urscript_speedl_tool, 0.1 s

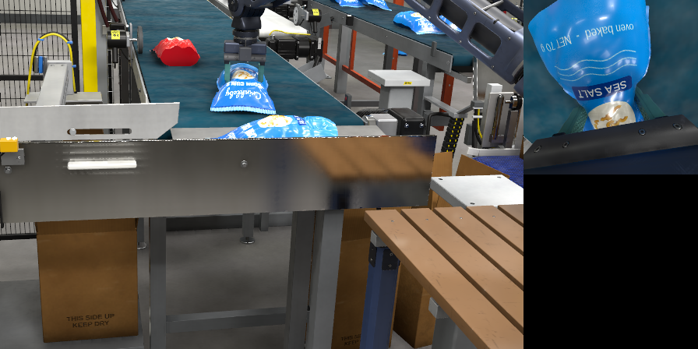R -29 418 1871, 0 100 0, 100 0 4, 75. Camera 452, 2 34 94, 100 -5 0

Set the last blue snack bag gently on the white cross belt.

speedl(in_tool([-0.002, 0.001, -0.156, 0.00, 0.00, 0.00]), a=5)
rq_move(102)
